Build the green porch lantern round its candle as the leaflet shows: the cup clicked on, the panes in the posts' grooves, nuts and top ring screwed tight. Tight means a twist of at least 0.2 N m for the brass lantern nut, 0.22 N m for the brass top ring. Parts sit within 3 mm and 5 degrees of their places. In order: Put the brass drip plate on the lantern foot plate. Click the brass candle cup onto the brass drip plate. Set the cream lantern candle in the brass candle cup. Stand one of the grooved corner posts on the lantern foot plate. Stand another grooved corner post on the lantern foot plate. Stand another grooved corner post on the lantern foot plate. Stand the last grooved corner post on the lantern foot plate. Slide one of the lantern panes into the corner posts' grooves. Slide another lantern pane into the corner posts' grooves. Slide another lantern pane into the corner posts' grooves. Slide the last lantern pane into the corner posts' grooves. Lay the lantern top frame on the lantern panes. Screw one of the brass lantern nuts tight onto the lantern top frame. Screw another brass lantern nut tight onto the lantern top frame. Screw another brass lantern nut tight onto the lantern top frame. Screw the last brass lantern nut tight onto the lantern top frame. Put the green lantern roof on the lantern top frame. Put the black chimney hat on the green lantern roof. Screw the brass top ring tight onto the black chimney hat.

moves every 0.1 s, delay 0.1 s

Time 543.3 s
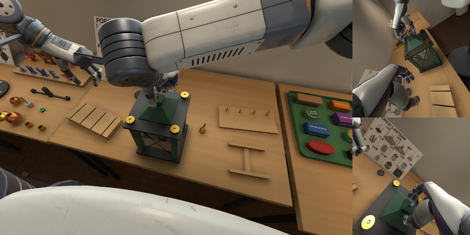C555 R486581324503600500523500597048t515515624i524578625m506579625r490541565l478539559e561518301 L426586346500600500400500499044t515483624i524423625m506424625r490460566l479461559e365550278 E514555

Rr500499501
R500497500 L500497500
R500491500e501491500 L500491500e500492500
R500483500e501483500 L500483500e500483500
R500476500e501477500 L500476500e500477500
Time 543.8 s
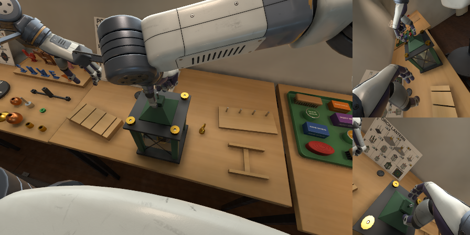C555 R486581324503600500523500597048t515515624i524578625m506579625r490540566l479539559e561518301 L426586346500600500400500499044t515483624i524423625m506424625r490460566l479461559e365551278 E514555

R500472500e501476499 L500472500e500477501
R500474500e501476499 L500474500e500478501
R500478500e501478500 L500478500e500479500
R500480500e501479500 L500480500e500479500
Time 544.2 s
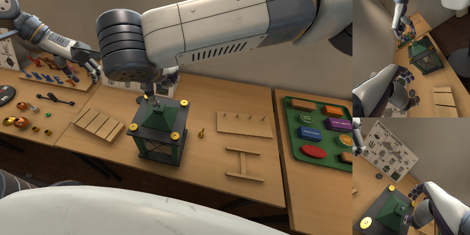C555 R486579324503600500523499597048t515515624i524578625m506579625r490540566l479539559e561518301 L426584346500600500400500499044t515483624i524423625m506424625r490460566l479461559e365551279 E514555

R500480500e500479500 L500480500e500479500
R500480500e500479500 L500479500e500479500
R500480500e500479500 L500480500e500479500
R500482500e500480501 L500481500e500479500
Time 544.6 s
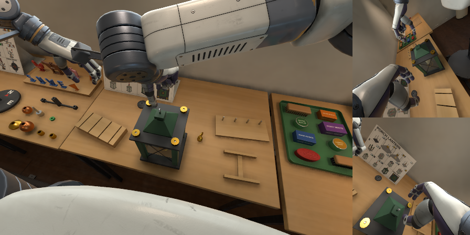C555 R487579324503600500523500597048t515515624i524578625m506579625r490540566l479539559e561518300 L426585346500600500400500499044t515483624i524423625m506424625r490460566l479461559e365551279 E514555

R500487500e500484501 L500487500e500481499
Re500491501
hold
hold
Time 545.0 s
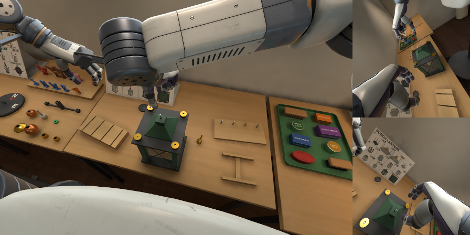C555 R487581324503600500523500597048t515515624i524578625m506579625r490540566l479539559e561518301 L426587346500600500400500499044t515483624i524423625m506424625r490460566l479461559e365550278 E514555

hold
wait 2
Lt500505501i499494501m500506497
Lt500514502i496484502m499521485
Lt500522500i495477500m500531465
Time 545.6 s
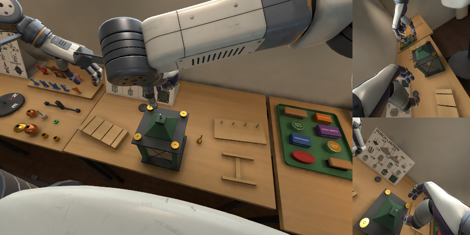C555 R486581324503600500523500597048t515515624i524578625m506579625r490540566l479539559e561517301 L426586346500600500400500499045t515484624i524422625m506425624r490460566l479461559e365550278 E514555

Lt500523498i494481498m500524458
Lt500517497i495487497m501511467
Lm501503487
Lm501501494
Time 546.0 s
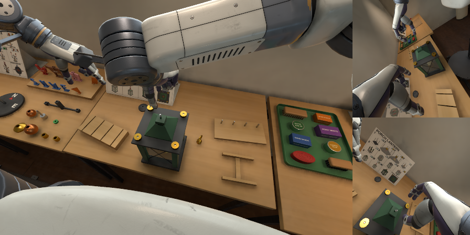C555 R487581324503600500523500597048t515515624i524578625m506579625r490540566l479539559e561517301 L426586346500600500400500499067t515509624i517398625m506456581r490460566l479461559e365550278 E514555

Lm500500497
R504501500500498500500t500501500i500499500m500499500 L502505503t500487501i499507501m500499497
R516504500500491500500t500509499i499496499m500496499r500500499l500500499 L508521511501501500500t500483500i499511502
R528508501500484501500t500502500i500499500m500499500r499500500l500500501 L514537520503501500500t500485498i500513501
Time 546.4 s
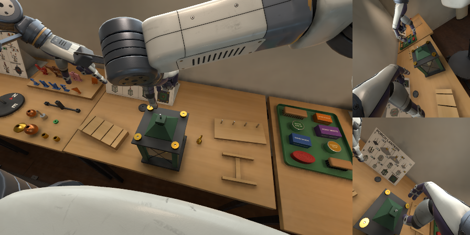C555 R487581324503600500522499598048t515515624i524578625m506578625r490540566l479539559e562517301 L426587346500600500400500499068t515510623i515397624m506457575r490460566l479461559e366550279 E514555

R534509503500480501500t500511499i499495500m500495499r500500499l500500499 L518547525503502501500t500489492i500512494
R535509503500480501500t500500501i500500501m500500501r500500501l501500501 L519549526504502501500t500495494i500511490
R533509502499480501500t500498500m500499500 L518549526504502500500t500497495
R532509501499480500500e551512482 L516549525504501500500t500496492i500503492
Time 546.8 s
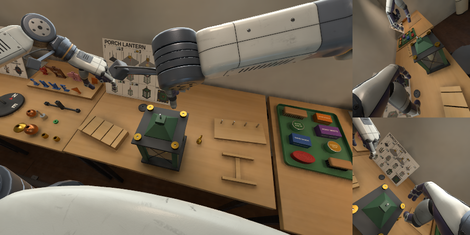C555 R499584325502600501497499600035t516523624i523574625m506574625r490540565l478539559e581521298 L432604356499600504400499502041t515491618i515415620m506456574r490460566l479461559e369554287 E514555

R532508501500480500500t500497500e549512478 L516549525504501500500t500495498i500502501
R532508502500481501500e547512475 L517548526504502500500t500499497i500500499
R533509502500481501500 L517549526504502500500t500496498i501504499
R533509502500480501500 L517549526504502500500t500491496i501510496m500500497r500500498l500500498
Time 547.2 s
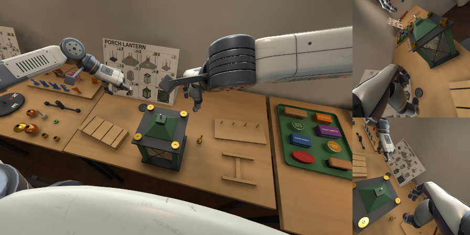C555 R514588326502600501465500594041t515518624i523575626m506575625r490540566l479539560e606528287 L441627368500600509400499505035t515488613i515418615m506456574r490460566l479461559e379563301 E514555

R533509502500480501500 L517549526504501500500t500500498i500499498m500500499r500500499l501500500
R533509501499480501500 L517549526504501500500t500500501i500500499r499500500
R533509502499480500500 L517549525505502500500t500505500i500495499m500500502r500500502l500500501
R533509502500480500500 L516547523504502501500l500500501e533525519
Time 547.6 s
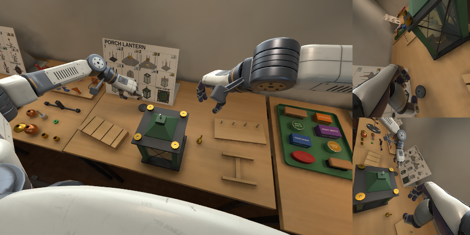C555 R528592326500600500440500580041t515518624i523575626m506575625r490540566l479539560e621535274 L447648379500599514400499507031t515485611i515421612m506456573r490460565l479461559e391575310 E514555

R532509502500481500500 L512541518503501501500r500500501e529521515
R533509502500480500500 L508533512503501500500e522518508
R533509502499480500500 L503519505
R528507501500482501500
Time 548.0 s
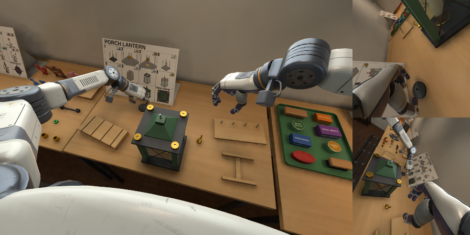C555 R541596327500600500420500560041t515518624i523575626m506575625r490540566l479539560e628540264 L452664385500598518400498509034t515487611i516419612m506456574r490460566l479461560e400582314 E514555

R516504500500489500500
R505501500500496500500
hold
hold
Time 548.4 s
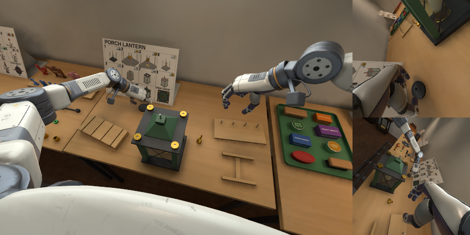C555 R547598327499600500413499549041t515518624i523575626m506575625r490540566l479539560e630543262 L452664386500598518400498509034t515487611i516419612m506456574r490460566l479461560e400582315 E514555

hold
L501501500
L501503500
L501505500
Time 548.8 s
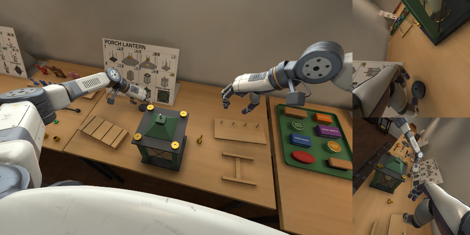C555 R547598327499600500413499550041t515518624i523575626m506575625r490540566l479539560e630543262 L452664386500598518400498509034t515487611i516419612m506456574r490460566l479461560e400582315 E514555

L500506500
L500506500
L500506500
L501506500
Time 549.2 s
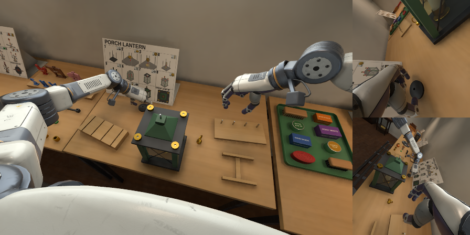C555 R547598327499600500413499550041t515518624i523575626m506575625r490540566l479539560e630543262 L452666386500598518400498509034t515487611i516419612m506456574r490460566l479461560e401584315 E514555

L500506500
L500506500
L500506500
L500506500
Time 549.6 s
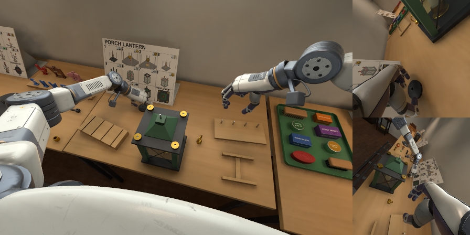C555 R547598327499600500413499550041t515518624i523575626m506575625r490540566l479539560e630543262 L452669386500598518400498509034t515487611i516419612m506456574r490460566l479461560e403585315 E514555

L500506500
L500506500
L500506500
L500505500
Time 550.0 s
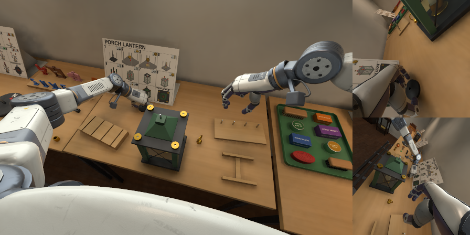C555 R547598327499600500413499550041t515518624i523575626m506575625r490540566l479539560e630543262 L452672386500598518400498509034t515487611i516419612m506456574r490460566l479461560e404587315 E514555

L500504500
L500503500
hold
L500500500
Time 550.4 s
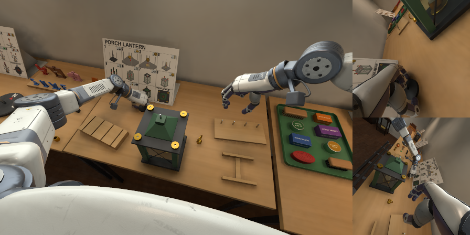C555 R547597327499600500413499550041t515518624i523575626m506575625r490540566l479539560e630543262 L452673386500598518400499509034t515487610i516419611m506456574r490460566l479461560e405588315 E514555

hold
Li499500500
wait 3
Lt501495496i501505496
hold
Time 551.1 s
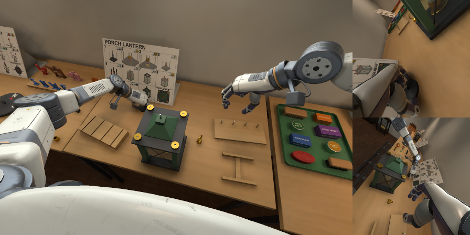C555 R547598327499600500413499550041t515518624i523575626m506575625r490540566l479539560e630543262 L452673386500598518400498509033t516486610i515420610m506456574r490460566l479461560e405587315 E514555

hold
Lt499498502i500502501m500500499r500500499l500500499
Li500504501m500500498r500500498l500500498
Lt500495498i501506498m500500497r500500497l500500497
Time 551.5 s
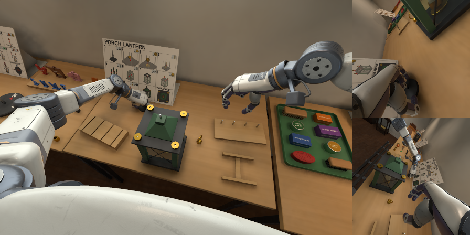C555 R547598327499600500413499550041t515518624i523575626m506575625r490540566l479539560e630543262 L452673386500598518400499509030t516484608i516422609m506456574r490460566l479461559e405587315 E514555

Lt501496497i501504497m500500497
Lt501495497r500499498
Li501505498
Li501507499m500500499
Lt500494499r500500499l500499499
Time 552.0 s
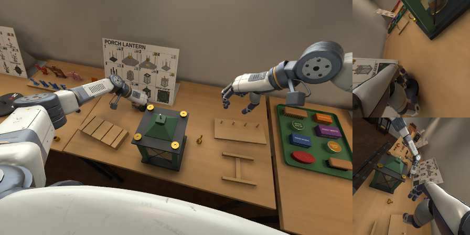C555 R547598327499600500413499550041t515518624i523575626m506575625r490540566l479539560e630543262 L452673386500598518400498509029t517483607i516422608m506456570r490459563l479461557e405587315 E514555

Li501508498m500500498r500500498
L500498500t500493498i501509498l500499498
L500494500t500491498i501510498m500500498
L500487500
L499480500t500489497i502511497r500499499
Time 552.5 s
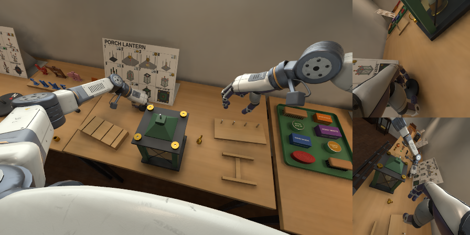C555 R547598327499600500413499550041t515518624i523575626m506575625r490540566l479539560e630543262 L452671386500598518400498509030t517484608i516422608m506456568r490459561l478459555e404587315 E514555

L500480500i502512496m500500499
L500488500t500488497r500499499l501500499
Li502513496m500500499r500500499
Lt500487496i502514495m500499498r500500498l500500499
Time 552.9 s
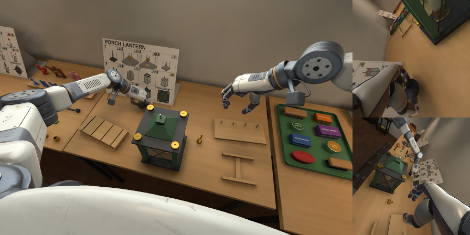C555 R547597327499600500413499550041t515518624i523575626m506575625r490540566l479539560e630543262 L452665386500598518400498509029t517484608i516422608m506456567r490458560l479459554e401583314 E514555

Lt500486496
L501497500i502515495l500499499
L503479497
L505460493t500484495i502516494m500500499r499499499l500499499
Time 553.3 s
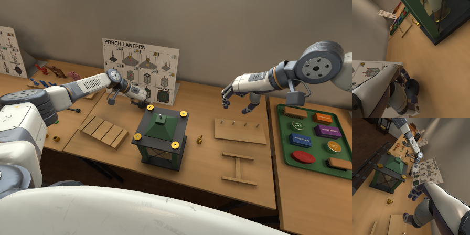C555 R547598327499600500413499550041t515518624i523575626m506575625r490540566l479539560e630543262 L453662385500598518400498509030t517483608i516422608m506455565r490458558l478459553e399582314 E514555

L508450487500502500500e477472495
L511450480499505500500t500483495i503518494m500500498r500499498l500500499e480472495
L514452476499510500500
L516454473499513501500
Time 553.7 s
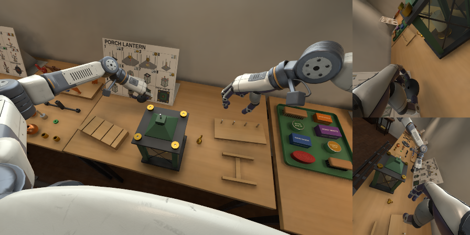C555 R547597327499600500413499550041t515518624i523575626m506575625r490540566l479539560e630543262 L456644379501598518401498513030t517483608i517422608m506455564r490457557l478458552e392574312 E514555

L517456470498515501500
L516457468498515501500
L516458466498516501500
L516459465498515501500e495484499
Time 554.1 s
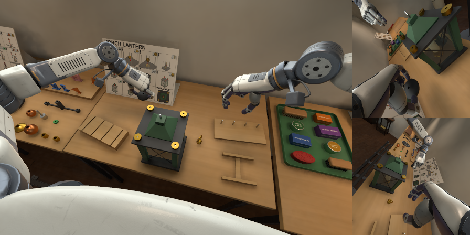C555 R547598327499600500413499550041t515518624i523575626m506575625r490540566l479539560e630543262 L463626366503599517406497534030t517483608i517422608m506455563r490457556l478458552e388566310 E514555

L517461464498515500500e497486500
L517462463499515501500e499488501
L518463461499516501500e500489502
L519465460498516501500e503489505
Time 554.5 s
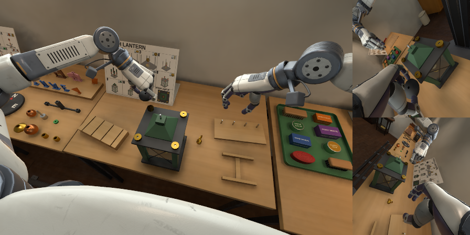C555 R547598327499600500413499550041t515518624i523575626m506575625r490540566l479539560e630543262 L470610351504599515415496553030t517483608i517422608m506455563r490457556l478458552e386561310 E514555

L522469458498515501500
L524473458499513501500
L526480457499508500500
L525489459
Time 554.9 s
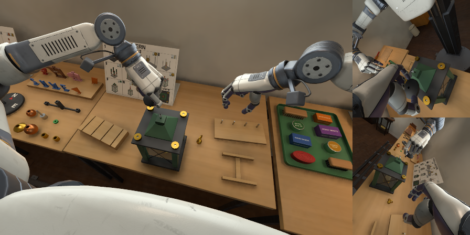C555 R547597327499600500413499550041t515518624i523575626m506575625r490540566l479539560e630543262 L480597332506599513428495569030t517483608i517422608m506455563r490457556l478458552e389556313 E514555

L518502471
L510511485
L504511494
hold
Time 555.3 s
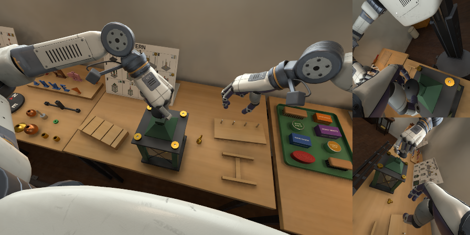C555 R547597327499600500413499550041t515518624i523575626m506575625r490540566l479539560e630543262 L485599323506599512428496569030t517483608i517422608m506455563r490457556l478458552e390558314 E514555

hold
hold
L500500500
hold
L500501500
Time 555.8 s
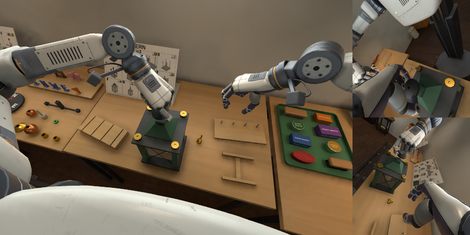C555 R547597327499600500413499550041t515518624i523575626m506575625r490540566l479539560e630543262 L485599323506599512428496569030t517483608i517422608m506455563r490457556l478458552e390558314 E514555

L500503500
L500504500
L500504500
L500504500
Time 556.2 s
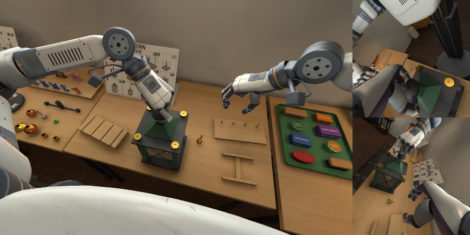C555 R547597327499600500413499550041t515518624i523575626m506575625r490540566l479539560e630543262 L485601323506599512428496569030t517483608i517422608m506455563r490457556l478458552e390558314 E514555

L500504500
L500503500
L500504500
L500505500e500498500
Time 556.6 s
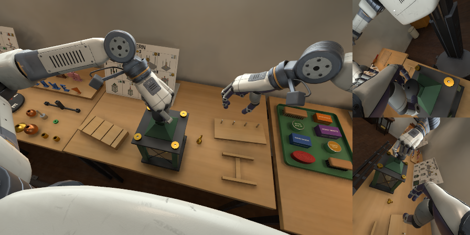C555 R547597327499600500413499550041t515518624i523575626m506575625r490540566l479539560e630543262 L485602323506599512428496569030t517483608i517422608m506455563r490457556l478458552e390559314 E514555

L500506500
L500506500
L500506500
L500506500
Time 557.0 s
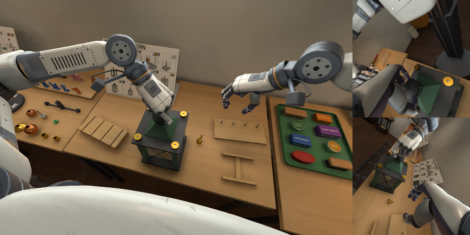C555 R547598327499600500413499550041t515518624i523575626m506575625r490540566l479539560e630543262 L485605323506599512428496569030t517483608i517422608m506455563r490457556l478458552e390559314 E514555

L500506500
L500506500
hold
Lt501483494i501517494l500500499
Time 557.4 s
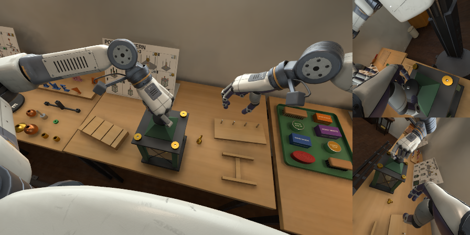C555 R547598327499600500413499550041t515518624i523575626m506575625r490540566l479539560e630543262 L485607323506599512428496569030t517483608i517422608m506455563r490457556l478458552e390560314 E514555

L500500500
hold
hold
hold
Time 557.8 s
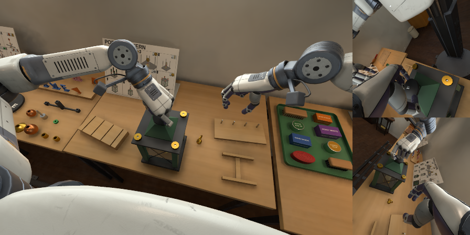C555 R547598327499600500413499550041t515518624i523575626m506575625r490540566l479539560e630543262 L485607323506599512428496569029t518483608i516422608m506455563r490457556l478458551e390560314 E514555

hold
hold
R494517502500499500500 Lt499490497i501511497
R487534504500497500500 L500499500t500498500i500502500
R482545505500496500500 L500498500t500502501i500498503
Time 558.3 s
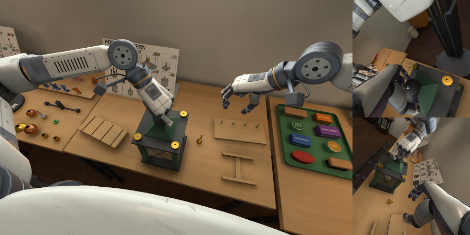C555 R546600328499600500413499549041t515518624i523575626m506575625r490540566l479539560e629544263 L485607323506599512428496569029t518483608i516422609m506455563r490457556l478458551e390560314 E514555

R481546506500496500500e488518521 L500496500t500504503i500496507
R481548505500496500500e486519521 L500495500t499505503i499496506
R481547505501496500500e485522520 L500494500t499504503i500498502m500500502r500501502l500501501
R481547504501496500500e485524518 L500490500t498503502m500501505r500503503
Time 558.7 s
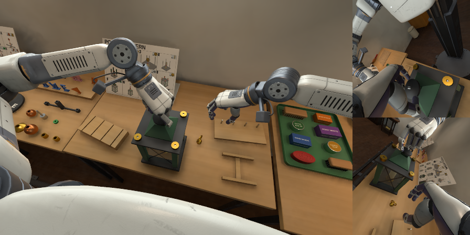C555 R539619330499600499410500544041t515518624i523575626m506575625r490540566l479539560e624552272 L485606323506599512428496569035t518486611i515418615m506455563r490457556l478458551e390560314 E514555

R481547505500496500500e482524519 L500486500t498501501i500500498m500502507r500502506l501502505
R481548505500496500500e480527518 L500482500m500501507r500501504
R482546505501496500500e481526515 L497481501500499500500t499500500m500500506r500500503
R486541503501496500500 L483484507499494501500r500500502l500500502
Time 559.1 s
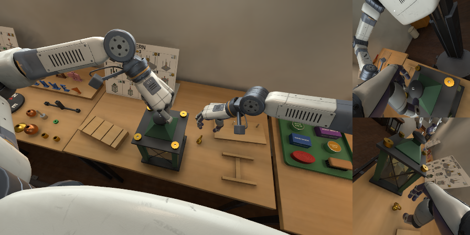C555 R530641332500600499407500538041t515518624i523575626m506575625r490540566l479539560e614565281 L485599323506599512428496569036t516489612i515418613m506457571r490460561l479461555e390557314 E514555

R491532502 L466489513498487501500r500500502l500500502
R495519501 L454492517497483501500r500500502
L451492518497482501500r500500502l500500502
L451492520497482501500r500500502
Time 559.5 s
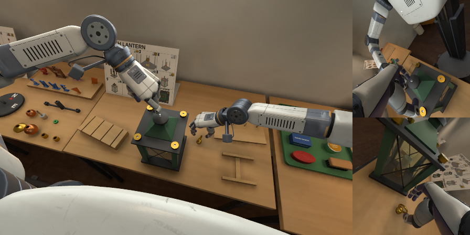C555 R526652333500600500406500535041t515518624i523575626m506575625r490540566l479539560e611571283 L474595327503599510418497558036t515489613i515418613m506457574r490460564l479461557e381555305 E514555

L452492520497482501500r500500502l500500502
R501500500 L452492520496481501500
L451492519497481500500
L450492519497482500500
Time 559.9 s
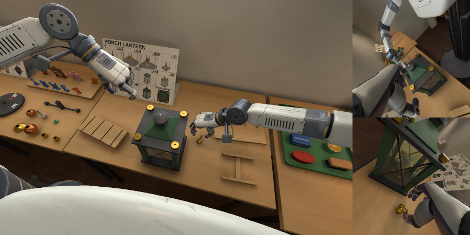C555 R526652333500600500406500535041t515518624i523575626m506575625r490540566l479539560e611571283 L453592336500600506406498534036t515489613i515418613m506457574r490460566l478461559e371553292 E514555

L451492519497482500500
L453493519497482500500
L457494518497484500500
L471496512498490500500
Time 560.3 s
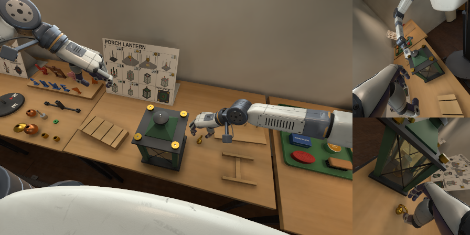C555 R527652333500600500406500535041t515518624i523575626m506575625r490540566l479539560e611571283 L431588344500600501400500506036t515489613i515418613m506457574r490460566l478461560e366551279 E514555

hold
L499500500500499501500
hold
hold
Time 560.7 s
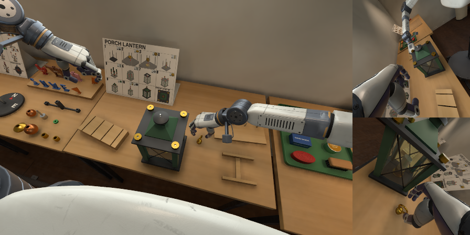C555 R527652333500600500406500535041t515518624i523575626m506575625r490540566l479539560e611571283 L426587346500600500400500499037t515489613i515418613m506457574r490460566l478461560e365550278 E514555

R501505501
R501512501 L500500500
R501525501
R500534500
